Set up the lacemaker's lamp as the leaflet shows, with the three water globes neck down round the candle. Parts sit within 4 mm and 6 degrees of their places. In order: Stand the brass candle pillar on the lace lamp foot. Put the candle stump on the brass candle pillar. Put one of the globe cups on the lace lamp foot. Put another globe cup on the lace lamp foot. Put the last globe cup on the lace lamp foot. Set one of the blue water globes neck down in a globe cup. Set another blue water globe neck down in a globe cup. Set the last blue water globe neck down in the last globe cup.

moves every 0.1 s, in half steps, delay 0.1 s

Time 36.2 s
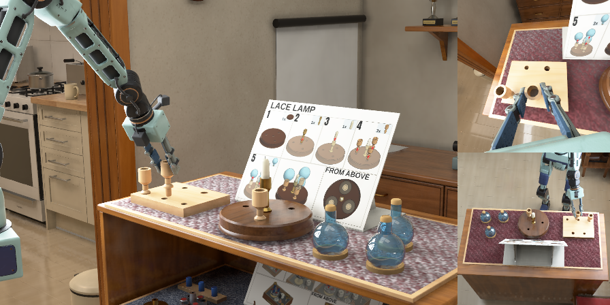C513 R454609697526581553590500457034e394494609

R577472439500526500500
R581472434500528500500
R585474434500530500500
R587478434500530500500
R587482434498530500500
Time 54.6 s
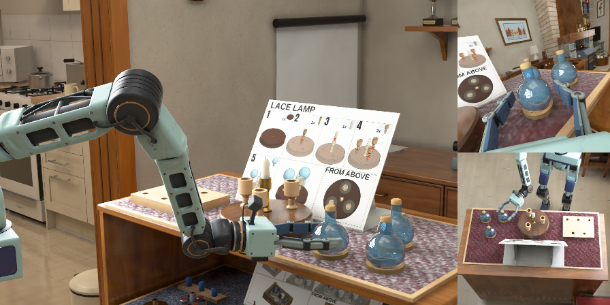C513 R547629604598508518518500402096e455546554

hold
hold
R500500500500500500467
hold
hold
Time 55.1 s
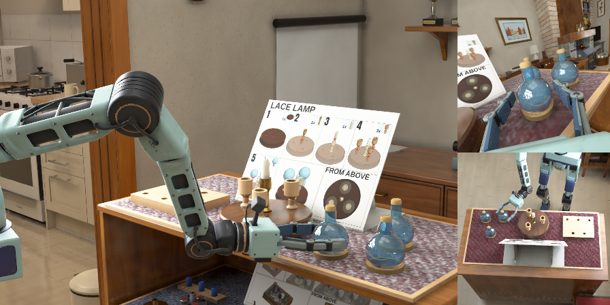C513 R548629605598508518518500402089e455547554

hold
hold
hold
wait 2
R500484500e495490488
R498464502498500500500e489478476
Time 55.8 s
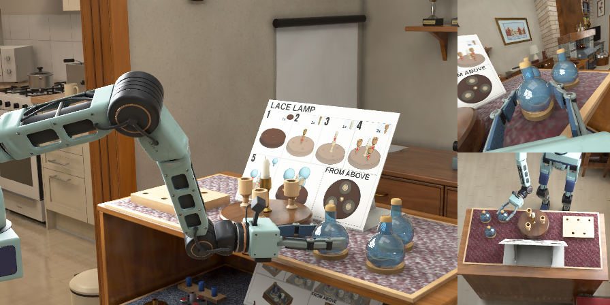C513 R548629605598509518518500402077e455547554

R496440506488498497500e484456491
R495428514474498493500
R493430522456498492500
R489438527441498489500
R487446529435496485500e477438573
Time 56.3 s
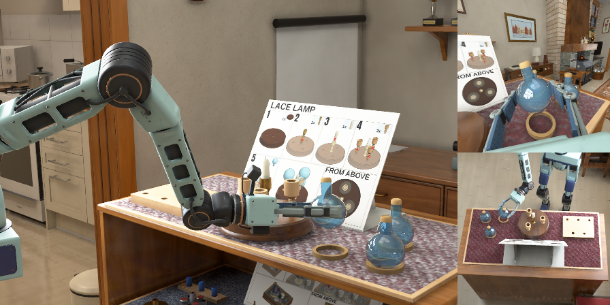C513 R546614608598509518519474405077e451535556

R489448530431498485500e475444579
R489450530433500485500e473452571
R487452531431500485500
R485456533433498487500
R488454535431500487500
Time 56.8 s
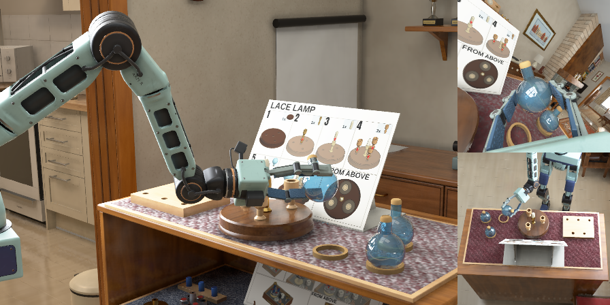C513 R543600616599506516514421441077e444520574

R486456535431500487500
R484456537431500487500
R486458539433500487500
R486460541431500487500
R486464541431502487500
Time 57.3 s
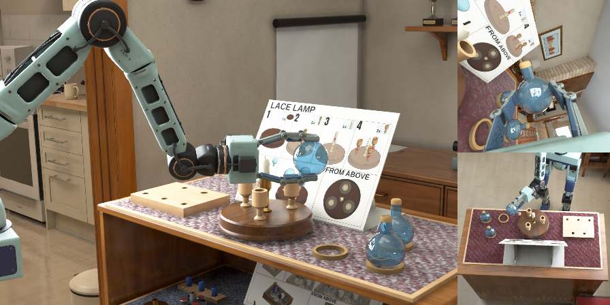C513 R539590625599503514504400494077e434512589

R484464543431502487500
R482466545431502489500
R482470545431502489500
R484472547433504489500
R484476551431504489500
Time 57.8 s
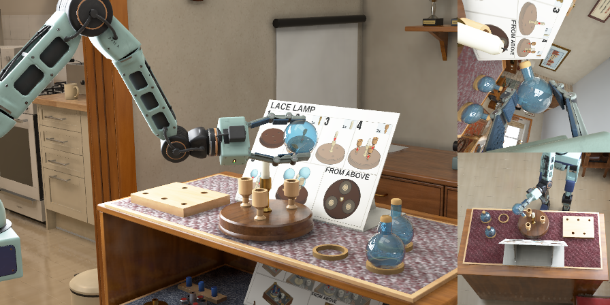C513 R535580638599500511493421561077e425507601

R482484551434502491500
R484492551432502493500
R490506550434502493500
R494524546438502493500
R501542534448500494500
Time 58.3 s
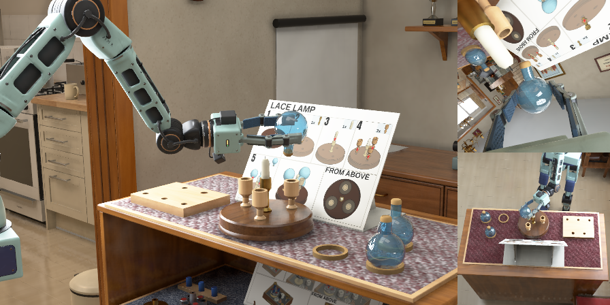C513 R531578651600499510490468594077e418509613

R507554524458500496500
R511550514476500497500
R508534506490500500500
R502514500
R500504498
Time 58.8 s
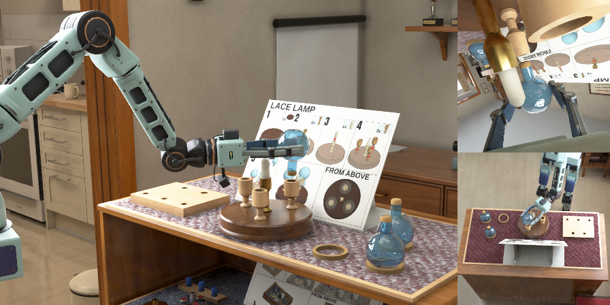C513 R533590657600498510490500600077e421519622

hold
hold
hold
R498500498
R498504498
R498508500
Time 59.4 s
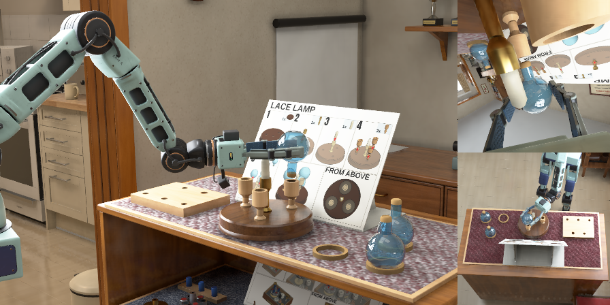C513 R533591657600499510490500600077e422519622

R500508500
R500508500
R500510498
R498512500
R498510500
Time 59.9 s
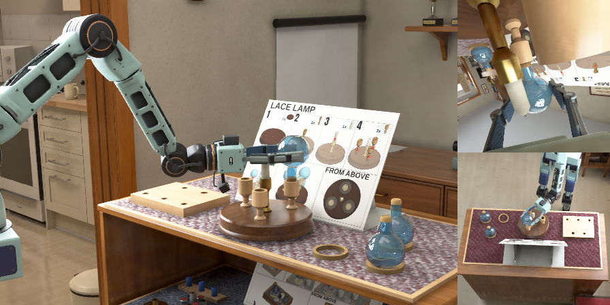C513 R533594656600499510490500600077e423521623

R498510500
R498510500
R498510500
R498510500
R498510500
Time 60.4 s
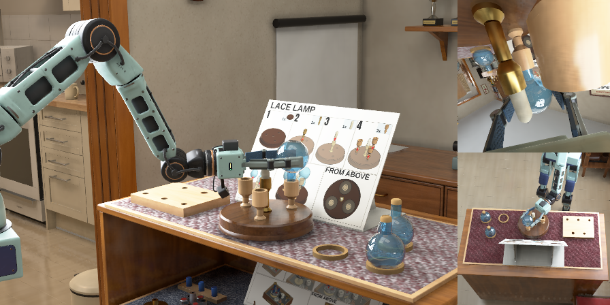C513 R532597656600499510490500600077e423523624

R498510500
R496510500
R496508498
R498510498
R498512500
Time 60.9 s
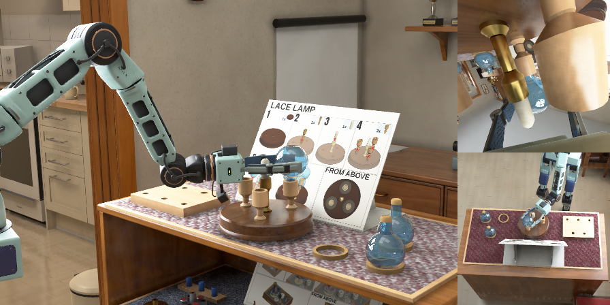C513 R532600656600498510490500600077e424525625

R500512500
R500510500
hold
R500500500500500500500
hold
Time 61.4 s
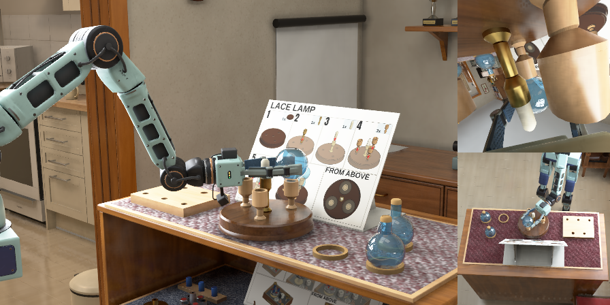C513 R532601656599497510490500600077e425527626

hold
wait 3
R500502500500500502519
hold
hold
hold
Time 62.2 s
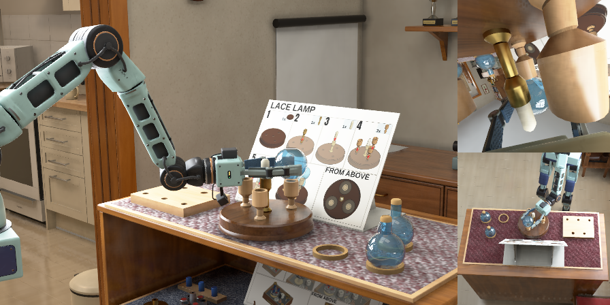C513 R532601656600498510490500600087e425526626

hold
hold
R498484500
R496466500
R492448498498500500500
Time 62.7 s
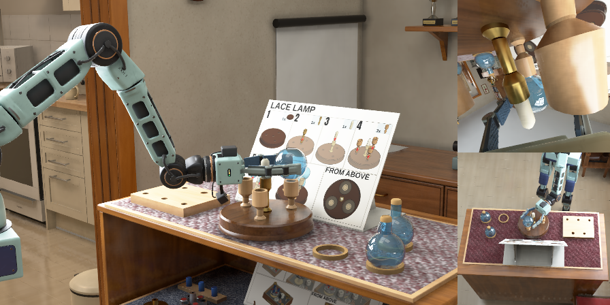C513 R531599656600498510490500600096e424525625

R492438494494500500500
R493426482478500499500
R493422466462500498504
R494432452448498496500
R497448442436496495500
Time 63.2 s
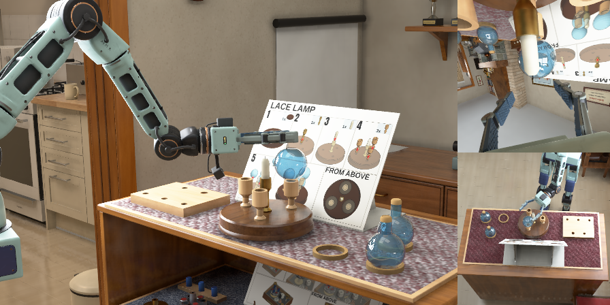C513 R529581651599499511490521597100e416511619

R503466436434496493500
R503474430432496493500
R503484428432498493500
R505490426432496493500
R509500428434496493500
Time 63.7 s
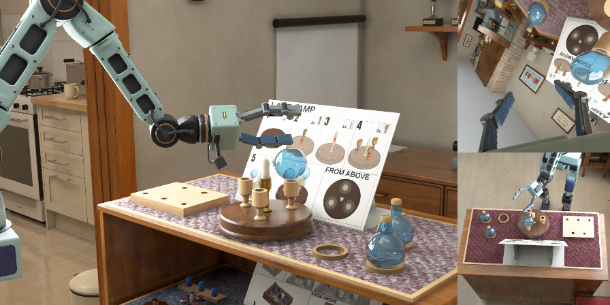C513 R530573633599501515490575565100e409502611

R513508425432496491500
R515516427432496491500
R517524429432494491504
R517532433434494491500
R519536435433494489500
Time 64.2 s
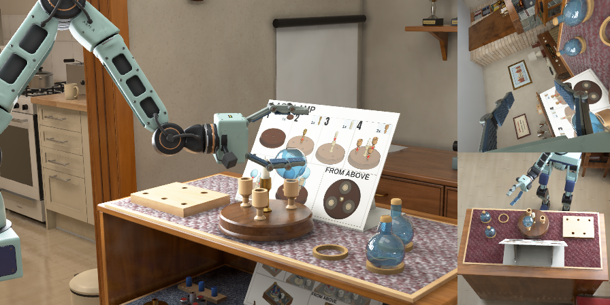C513 R534576613598503519495600505104e412503610

R521540441433494489500
R524544445433494489500
R524548447433494489500
R524550449435494489500
R524552451433494487500
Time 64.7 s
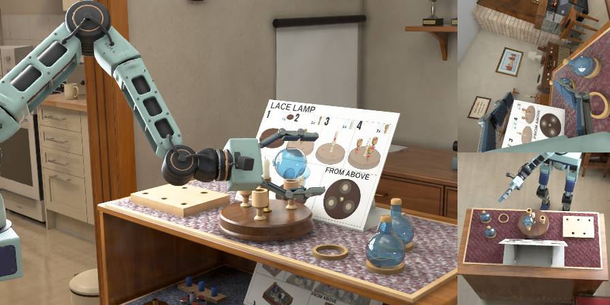C513 R540588598597506522508583445105e424516617

R524554455433492487500
R524556455433492487500
R526556455435492485505
R530560457435492485500
R532566459437494485500
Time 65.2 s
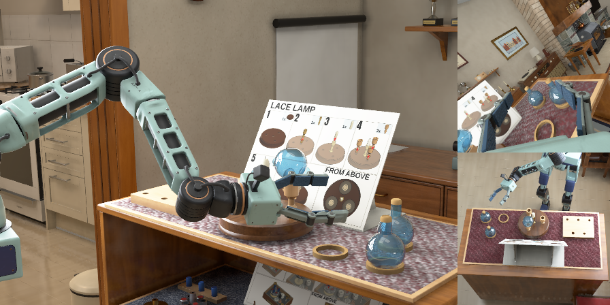C513 R547603586596508526522533408108e436540623

R532566465453496488497
R529564475470498491500
R523548485486500495500
R518534495496500498500
R510516500
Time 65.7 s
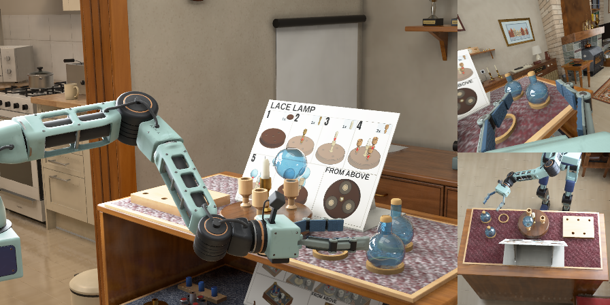C513 R555619579596508527527500404107e445564621

hold
hold
R514506505500500502503
R530514511500500502492
R545522512
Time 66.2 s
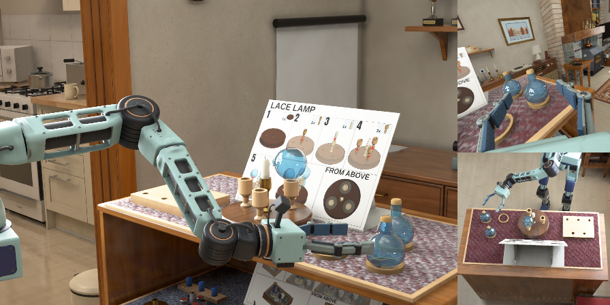C513 R558621580596509527527500404109e446566620

R551526514500502500489
R551526516
R545524514
R536518508
R524514507
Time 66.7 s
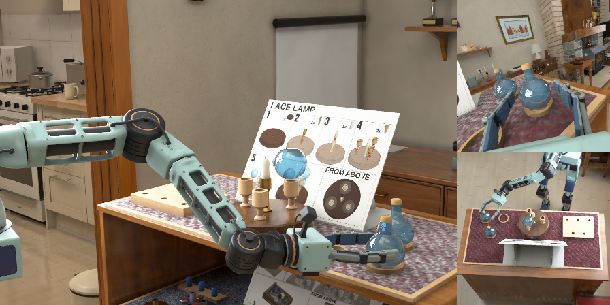C513 R570628584596509527527500404096e448573615

R512508503
R504502500500500500500
hold
R498500500500500500467
hold
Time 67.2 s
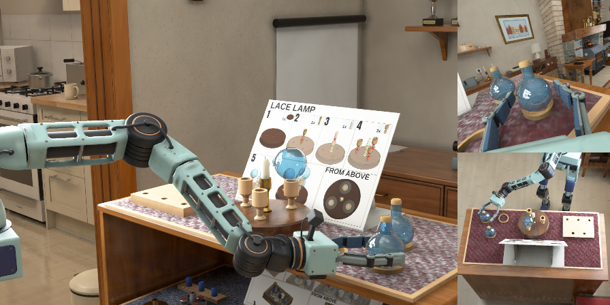C513 R573629584596509527527500404096e449575613

hold
hold
hold
hold
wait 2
R502484500
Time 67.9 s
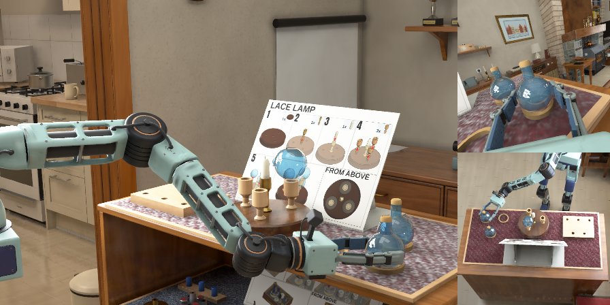C513 R572629584596509527527500404077e449575614

R500464502
R490442508506500500500e493450512
R477430517514502501500
R461426530532504507500
R450430538548506510500
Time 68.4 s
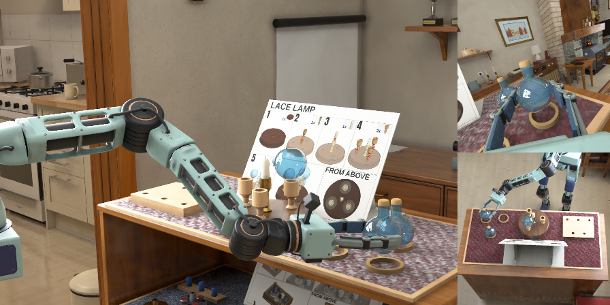C513 R570619586596508526526505404077e447565617

R446438542559506511500
R446444542567506511500
R448450540567506511500
R448452542567506511500
R446452542569506511500
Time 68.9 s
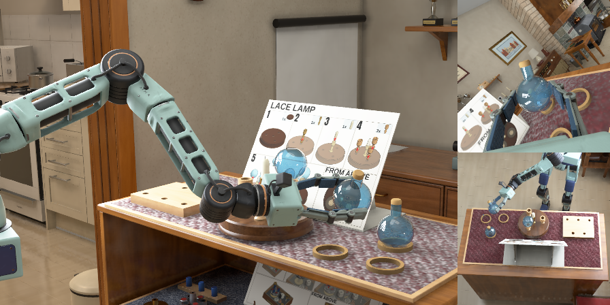C513 R557604595597506524517552416077e438540621

R446454542566506509500
R444456545566504509500
R446458544566504509500
R446458548568504509500
R444462553568504509500
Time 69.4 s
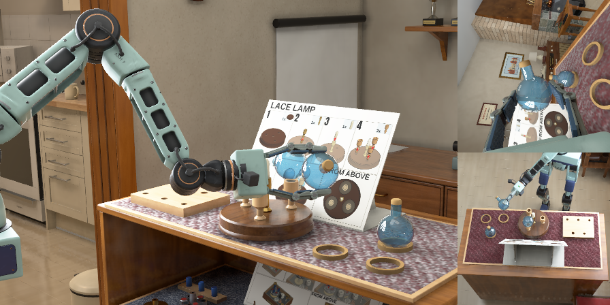C513 R542592606598502520506592462077e426518617

R446466554568502507500
R448466554568502507500
R450470556566502507500
R449472560568502505500
R451478564568502505500
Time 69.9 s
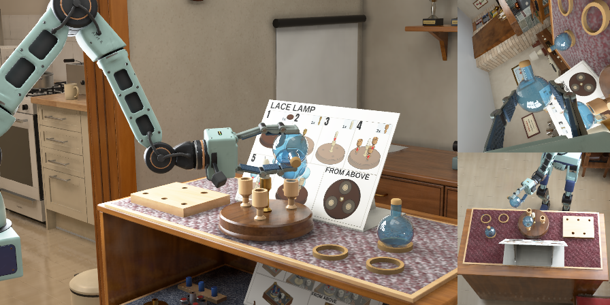C513 R526582621599499516496595531077e415506612

R457484564566500505500
R459488568566500505500
R459492570566500503500
R461498576568498503500
R463504576568498503500
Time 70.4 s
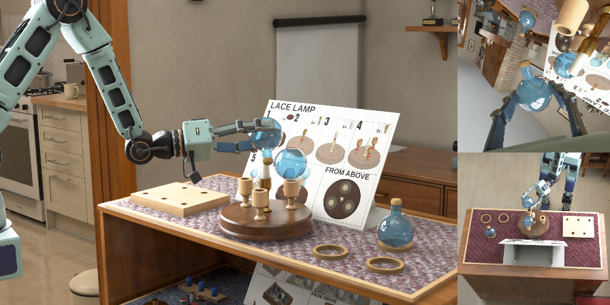C513 R514579639599495512493558581077e410503613

R465510576562498503500
R465518580560498503500
R473532569544498502500e518540535
R484542553524498501500
R493538530510496500500
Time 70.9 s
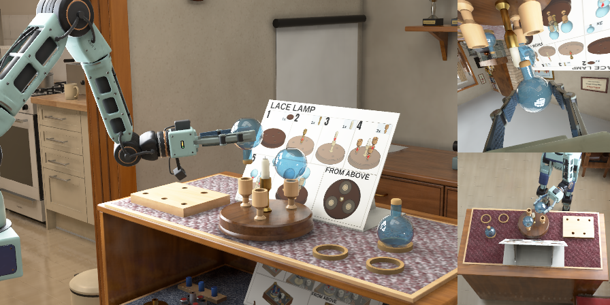C513 R504583660599492509491505599077e412510621

R499530514
R502516504
R502504500500500500500
hold
hold
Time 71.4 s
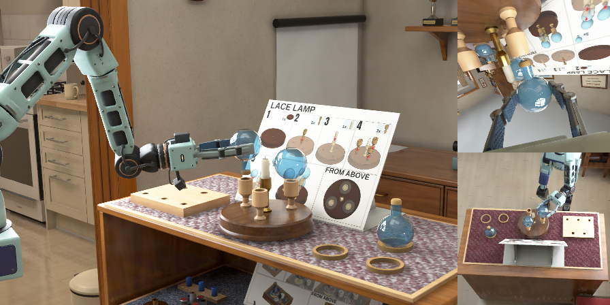C513 R504590664599491510490501599077e415516626

hold
R498500498
R496504498
R496508498
R498510498
R500508500
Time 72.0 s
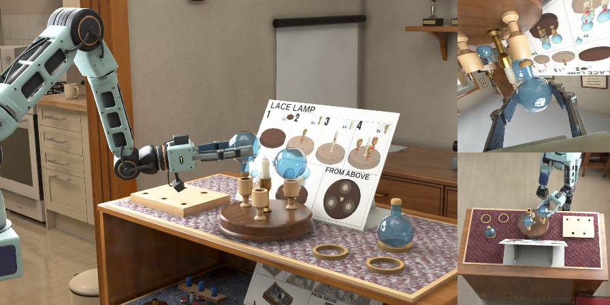C513 R503592663599491510490501599077e415517626

R500508500
R500508500
R500510500
R500510500
R500508500
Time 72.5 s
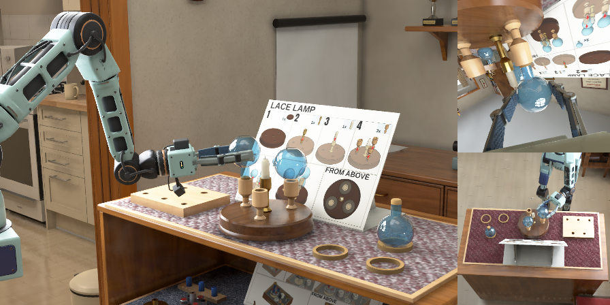C513 R503594663599491510490501599077e416519627

R500508500
R500508500
R500510500
R500510500
R500508500
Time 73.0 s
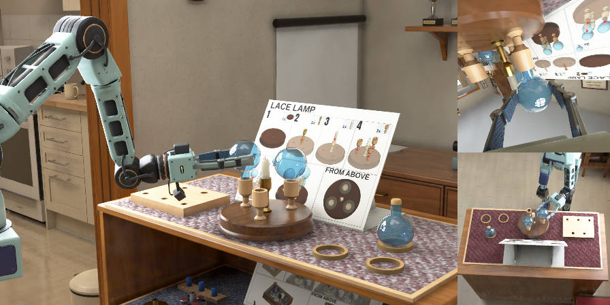C513 R504597664599491510490501599077e417521629

R500508500
R498508498
R498508498
R500510500
R500510500
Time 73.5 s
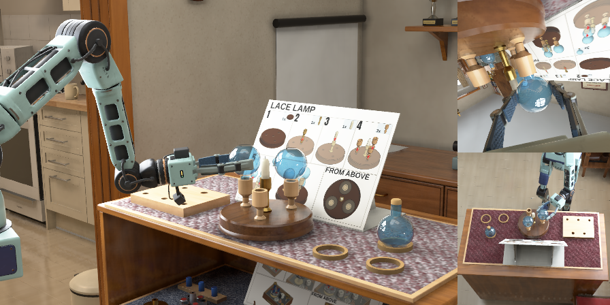C513 R503600663599491510490501599077e417523630

R500508500
R500508500
hold
R500500500500500500500
hold
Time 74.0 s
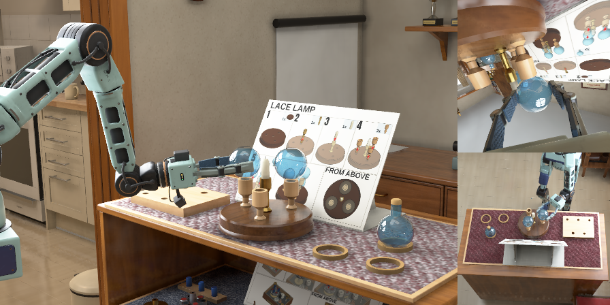C513 R503601663599490510490500599077e418525631

hold
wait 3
R500502500500500502519
hold
R500500500
hold
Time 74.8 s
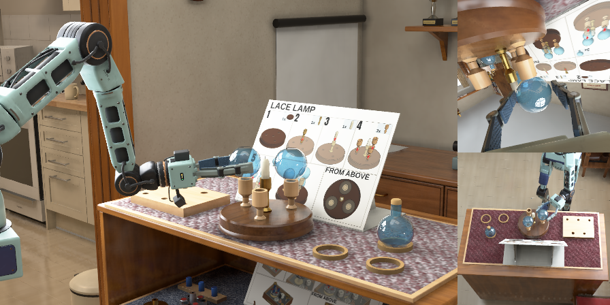C513 R503601663599491510490500599093e418524630

hold
hold
R502484500
R502466500
R504448500502500500500
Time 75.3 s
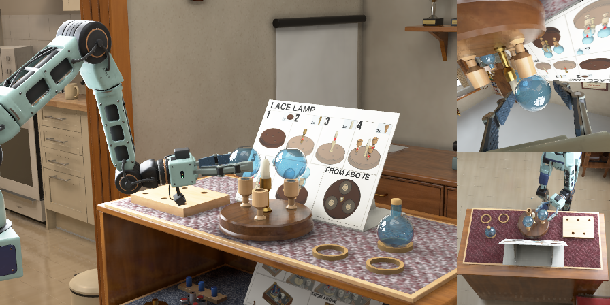C513 R504599663599491510490500599096e418523630

R508440498506500500500
R518434489522500503500
R527434479540498504500
R537446468554496508500
R540466462562496509505
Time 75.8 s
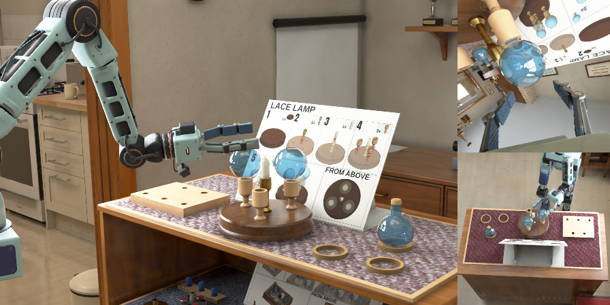C513 R508582660599492509489478597096e414512621

R542480460567496511500
R544490458567498513500
R546496454567498513500
R544504456567500511500
R544510456567502513500
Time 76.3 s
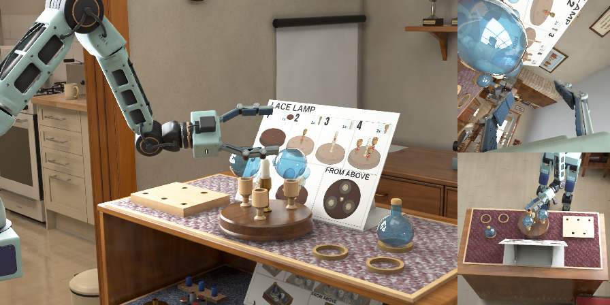C513 R520579649600498508493425565101e419506608

R546514458567502513500
R546516458567502511500
R544522460567504511500
R544526462567504511500
R546528462569506511504
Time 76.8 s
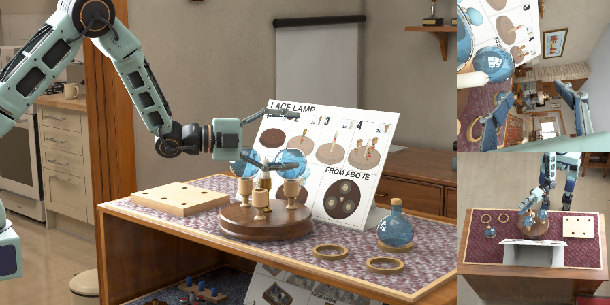C513 R532583639600505506504401514101e427507598

R545530466567506511500e538522456
R543532466567508511500
R543534468566508509500
R543536470568508509500
R543540470567510511500
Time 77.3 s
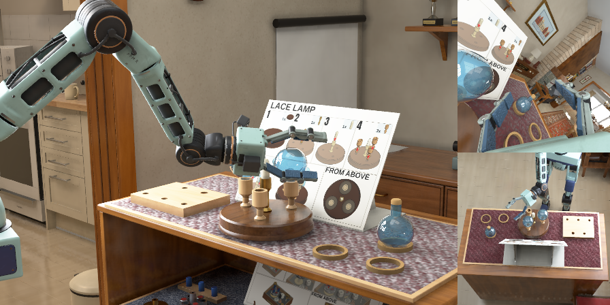C513 R544591630599512504512413452105e437514587

R541538470566512509500
R541540470566512509500
R541542470566512509500
R541542472564514509500
R543544470562514507500
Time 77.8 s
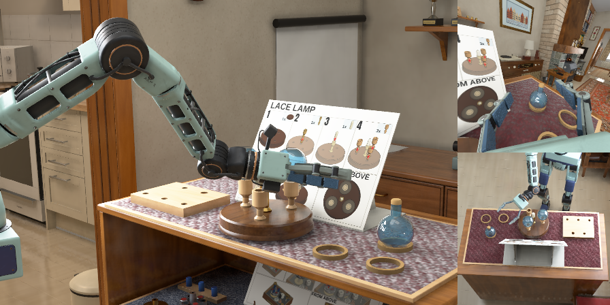C513 R556603621598520502509466406105e446524575

R545550472550512506500
R541550472534508504500
R531544481518504503500
R520530491
R508514498
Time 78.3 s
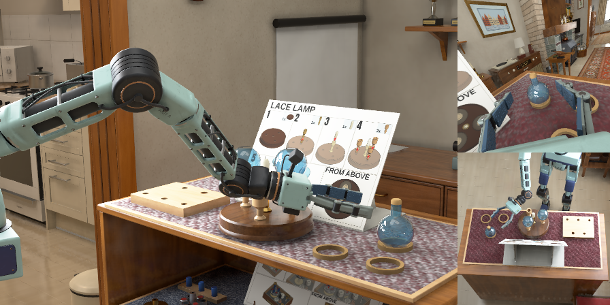C513 R567615615597524501501500400105e453538567

hold
R500500500500500500500
hold
R502502500
R510508500
R520516499500500500496
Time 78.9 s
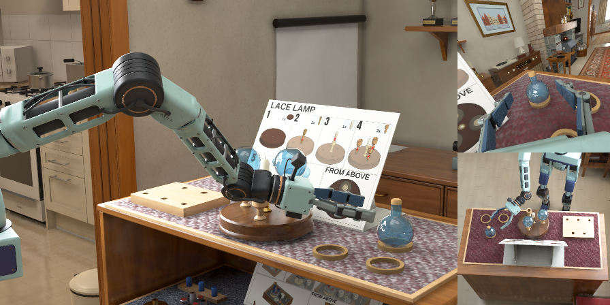C513 R568617614597524501501500400105e454540567

R532526499
R538532498500500500494
R542532498
R542532498
R538528498
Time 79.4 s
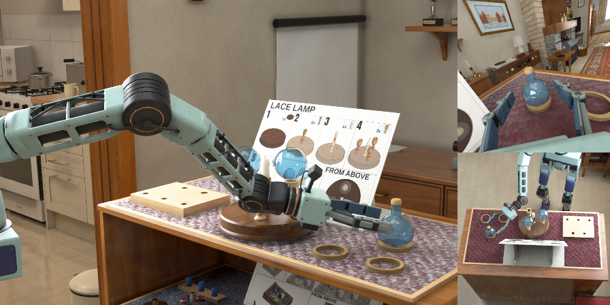C513 R577624614597524500501500400097e457550569

R532522501
R524516501
R516512499
R508506500
hold
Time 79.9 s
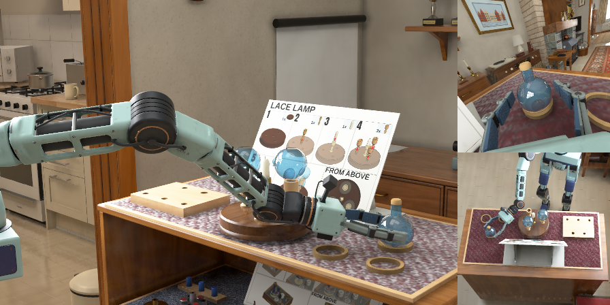C513 R584629614597524501501500400097e459559572

R500500500
R500500500500500500466
hold
hold
hold
hold
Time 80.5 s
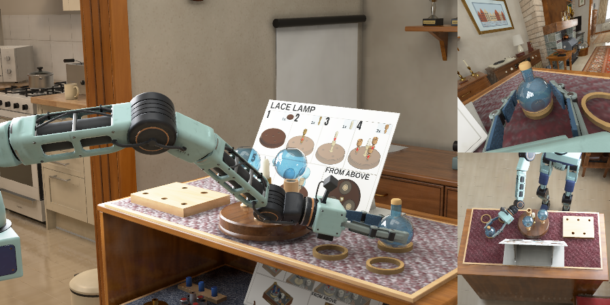C513 R584629614597524501501500400077e459559572

hold
hold
hold
R500482500
R498462502498498500500
R492436502488496497500
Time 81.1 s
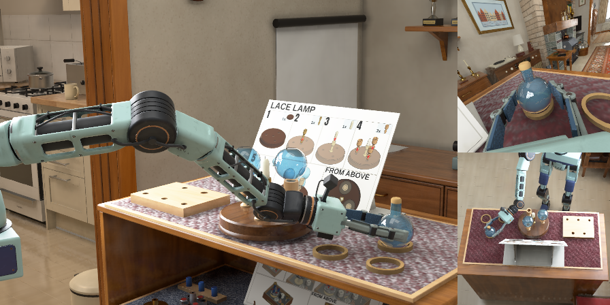C513 R584627614597524501501500400076e459558572

R484424503476492495500
R476428505458486492500
R468436507443482488500
R462446510437482487500
R460452512433482485500
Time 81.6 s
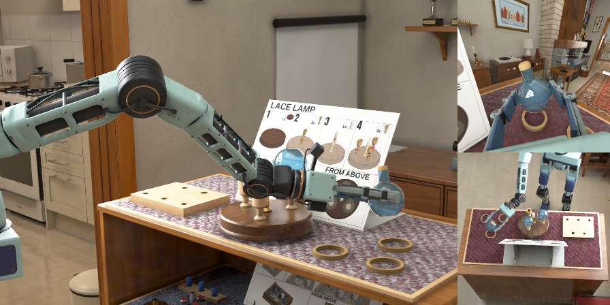C513 R578610616598518505512464407076e455542572

R458458512433484485500
R454460512433484483500
R451460514431484481500
R451464514433486481500
R451466514433490481500
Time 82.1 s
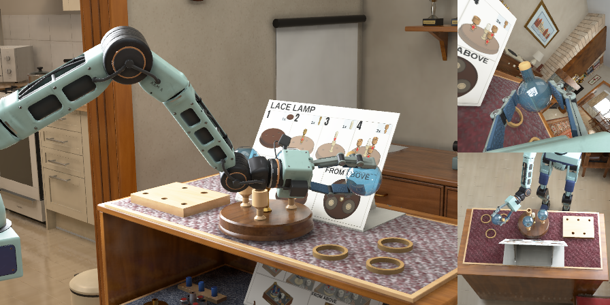C513 R566599619599508513514415449076e448527579

R449466514433490479500
R447468516433490477500
R447470514433492477500e472474543
R447472516433494475500
R447474518435496475500
